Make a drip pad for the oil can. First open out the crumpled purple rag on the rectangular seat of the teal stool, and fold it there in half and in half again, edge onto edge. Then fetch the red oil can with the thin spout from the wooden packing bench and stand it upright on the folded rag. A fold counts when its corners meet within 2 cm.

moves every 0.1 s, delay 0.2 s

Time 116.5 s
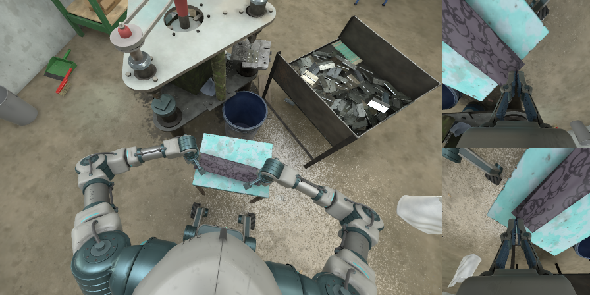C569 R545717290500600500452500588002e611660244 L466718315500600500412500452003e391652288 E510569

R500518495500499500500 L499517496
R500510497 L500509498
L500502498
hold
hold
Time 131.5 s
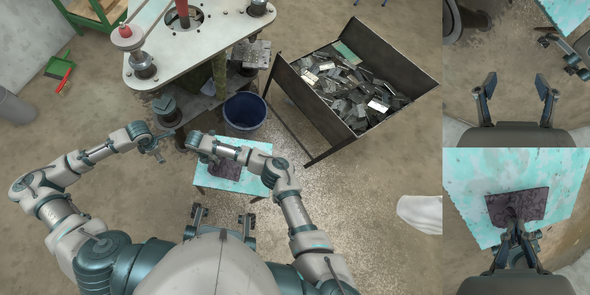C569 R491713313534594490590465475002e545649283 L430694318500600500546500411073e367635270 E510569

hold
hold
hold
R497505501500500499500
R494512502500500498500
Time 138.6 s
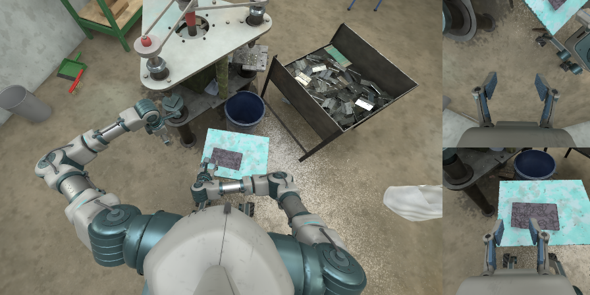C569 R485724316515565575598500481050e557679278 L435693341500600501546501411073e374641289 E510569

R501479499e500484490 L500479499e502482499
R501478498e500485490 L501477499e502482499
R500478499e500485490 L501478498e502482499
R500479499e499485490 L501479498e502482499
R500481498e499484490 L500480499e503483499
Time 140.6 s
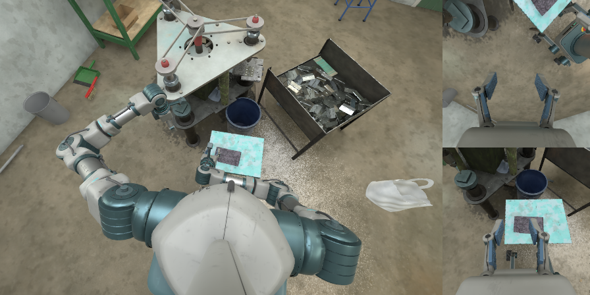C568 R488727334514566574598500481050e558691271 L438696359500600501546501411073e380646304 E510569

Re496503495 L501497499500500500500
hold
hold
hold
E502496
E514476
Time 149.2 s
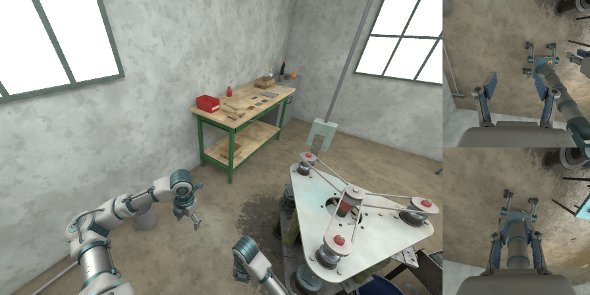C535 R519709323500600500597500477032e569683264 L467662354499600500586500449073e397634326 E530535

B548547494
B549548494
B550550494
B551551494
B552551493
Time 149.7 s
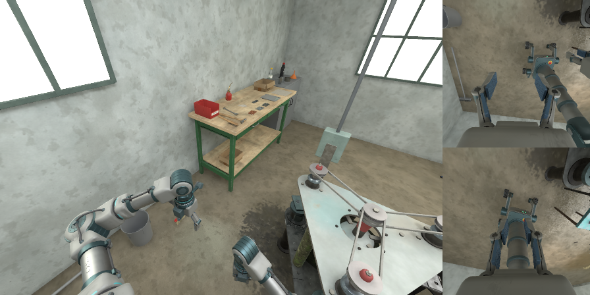C535 R519709323500600500597500477032e569683263 L468662353499600500586500449073e398634325 E530535

B553552493
B554553494
B554553494
B553552493
B553552493
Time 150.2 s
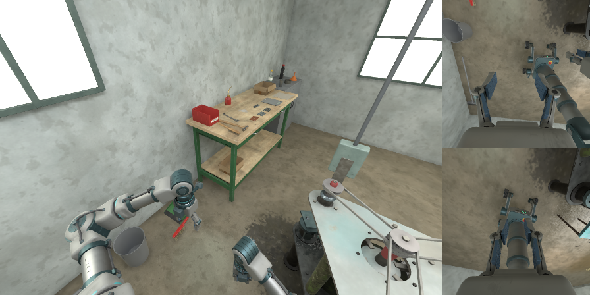C535 R519709323500600500597500477032e570683262 L468662353499600500586500449073e398634325 E530535

B553552494
B552551494
B551550493
B549549494
B548548494
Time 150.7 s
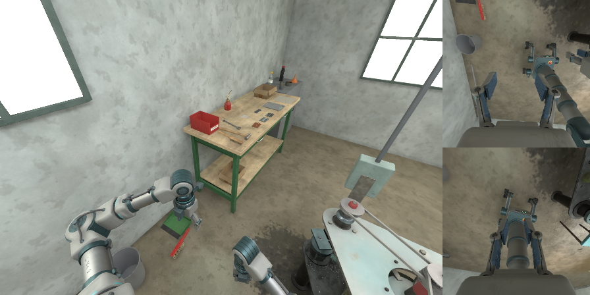C535 R520709323500600500597500477032e570683262 L468662353500600499586500449073e399634325 E530535

B547546494
B545544495
B543542495
B541540495
B538538495
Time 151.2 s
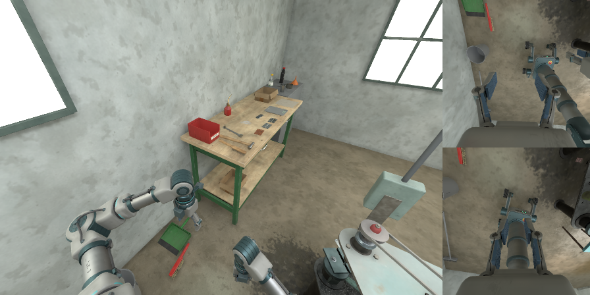C535 R520709322500600500597500477032e571683262 L468662353500600499586500449073e399634325 E530535

B535535495
B533533496
B530530497
B527527497
B524523497
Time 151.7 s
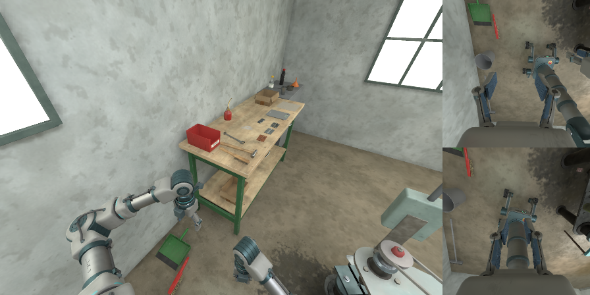C535 R520709322500600500597500477032e571683263 L469662352499600499586500449073e399634326 E530535

B521520497
B517517498
B514514498
B511511498
B508508499
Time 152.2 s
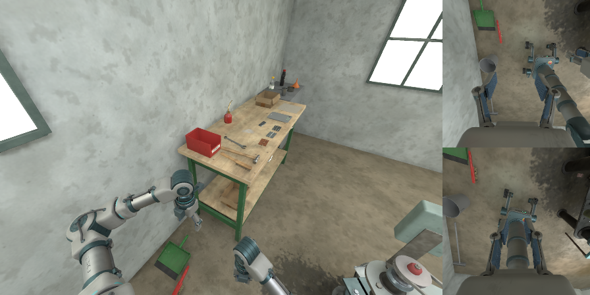C535 R520709322500600500597500477032e571683263 L469662352499600499586500449073e399634327 E530535

hold
hold
hold
hold
hold
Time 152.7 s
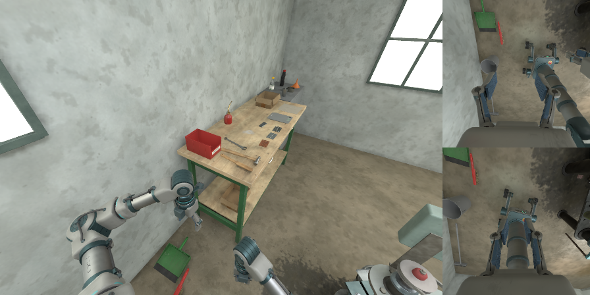C535 R521709322500600500597500477032e571683264 L469662352500600499586500449073e399634329 E530535

hold
hold
hold
hold
hold
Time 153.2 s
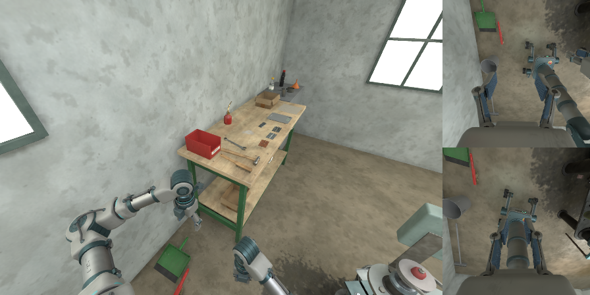C535 R520709323500600500597500477032e569683265 L468662353499600500586500449073e398634329 E530535

hold
B504500500
B512501499
B520501498
B528502498
B536502498
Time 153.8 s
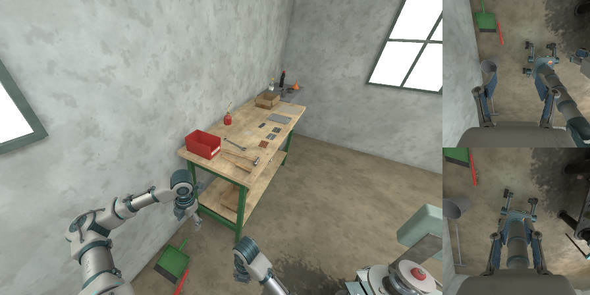C535 R520709323500600501597500477032e570683267 L468661354500600500586500449073e399634331 E530535

B543503497
B549503496
B555503496
B560503496
B565504495
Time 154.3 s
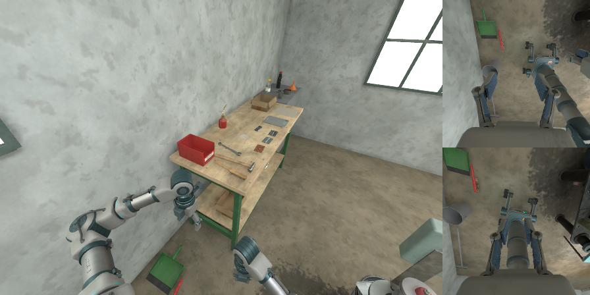C535 R520709323500600500597500477032e570683266 L468662353500600500586500449073e398634330 E530535

B568504495
B569504495
B570504495
B571504494
B570504494
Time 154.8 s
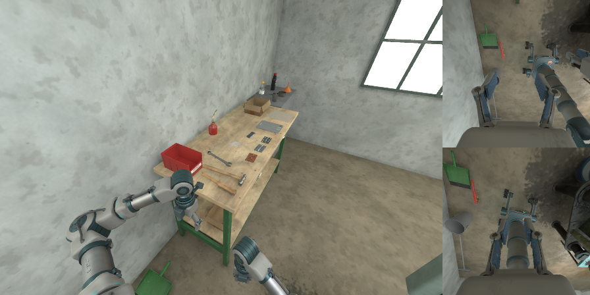C535 R520709323500600500597500477032e569683265 L468662353499600499586500449073e398634329 E530535

B568504495
B565504496
B561504496
B556504496
B550503496
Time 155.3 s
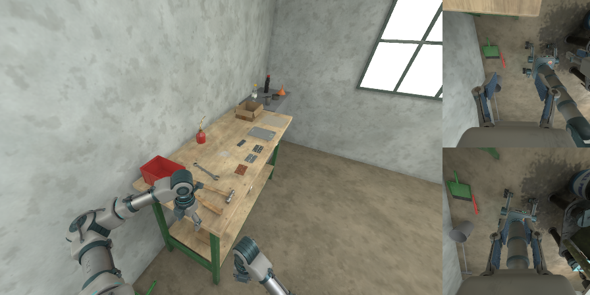C535 R520709322500600500597500477032e569683265 L468662353499600499586500449073e398634329 E530535

B544503496
B537502497
B530502498
B522501498
B514501499
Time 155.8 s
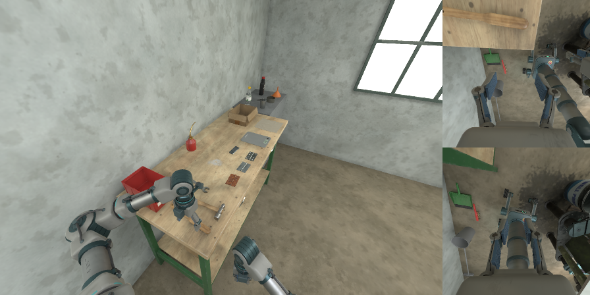C535 R520709322500600500597500477032e569683264 L468662352499600499586500449073e398634328 E530535

hold
B503500500
B507500500
B514500500
B520500499
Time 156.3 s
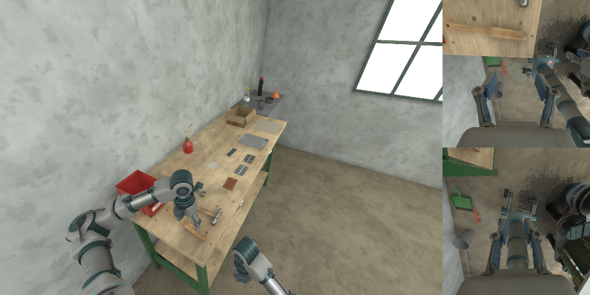C535 R520709322500600500597500477032e570683265 L468662353499600500586500449073e398634329 E530535

B526501499
B532501500
B538501500
B543500499
B547501499
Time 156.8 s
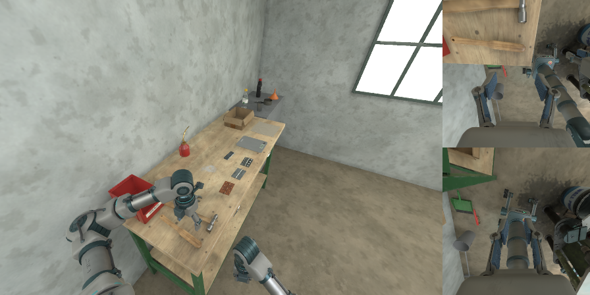C535 R520709323500600500597500477032e569683266 L468662353499600500586500449073e398634330 E530535

B552501499
B556501499
B560501499
B563501498
B566501498
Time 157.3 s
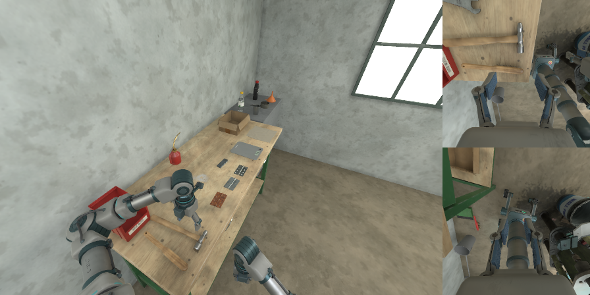C535 R520709323500600500597500477032e570683266 L468662353500600500586500449073e398634330 E530535

B568501499
B571501499
B572501498
B573502498
B574502498
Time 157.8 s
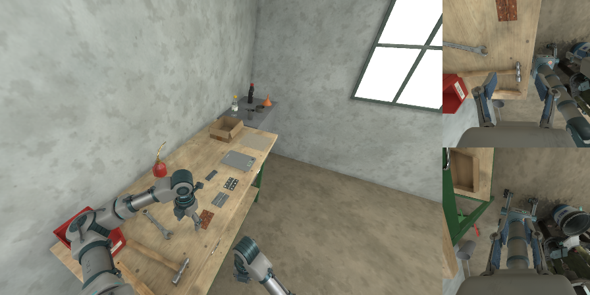C535 R520709323500600500597500477032e570683266 L468662353500600500586500449073e398634329 E530535

B574501499
B573501499
B572501498
B571501498
B569501499
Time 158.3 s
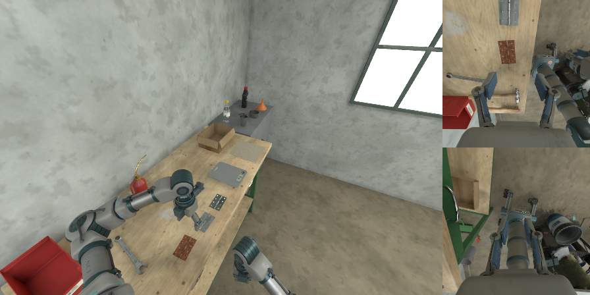C535 R520709322500600500597500477032e569683265 L468662353499600499586500449073e398634329 E530535

B566502499
B563501499
B560501499
B557501499
B552501498
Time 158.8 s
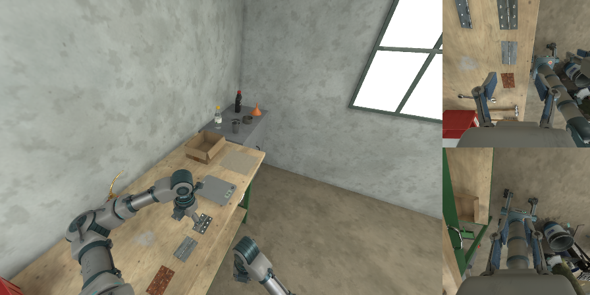C535 R520709322500600500597500477032e569683265 L468662353499600499586500449073e398634329 E530535

B548501499
B543501499
B538501499
B532500499
B527500500
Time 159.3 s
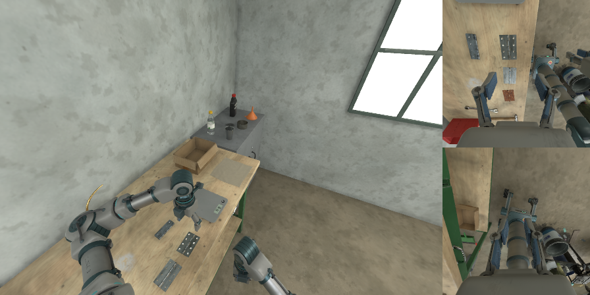C535 R519709322500600500597500477032e569683265 L468662353499600499586500449073e398634328 E530535

B521500500
B515501499
B509500499
hold
hold
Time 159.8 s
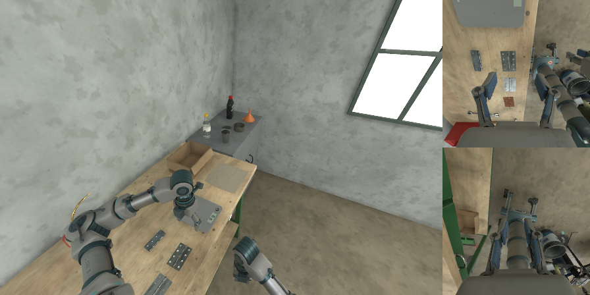C535 R519709322500600500597500477032e569683265 L468662352499600499586500449073e397634328 E530535

L498498497
L488498499500499500500
L476499501500498500500
L462499502500498500500
L452498501500497500500
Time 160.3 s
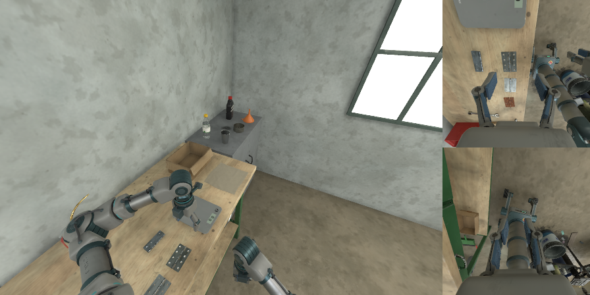C535 R520709323500600500597500477032e569683266 L466662353499600500587500450073e396633328 E530535

L448497501501496500500
L449498501500496500500
L449498502500497500500
L449498502500497500500e486471462
L449498502500496501500e489478466
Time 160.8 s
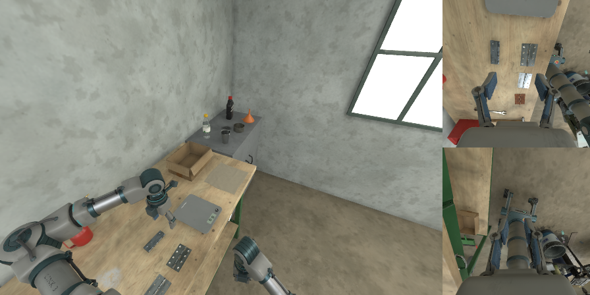C535 R520709323500600500597500477032e570683266 L442662355500600499589500455073e379616307 E530535

L449498501501496501500e493483471
L449498501501496501500
L449498501500496501500
L449498502500497500500
L449498502500497500500
